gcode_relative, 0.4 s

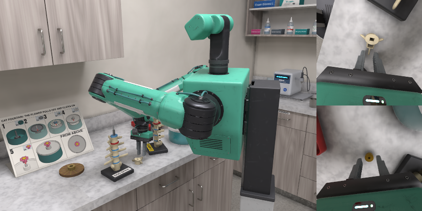R 532 -400 40, 0 0 -100, -92 39 0, 38. L 460 -125 44, 1 9 -100, 99 -12 0, 22. Base. Camera -117 1036 679, 36 -89 -28, -93 -37 -3

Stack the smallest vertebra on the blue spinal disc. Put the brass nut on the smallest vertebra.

T1 G91 G1 X0.3 Y-0.3 Z-8.3
T2 G91 G1 X0.1 Y0.8 Z-10.4 A0.1 B0.2 C-0.3 S24.6
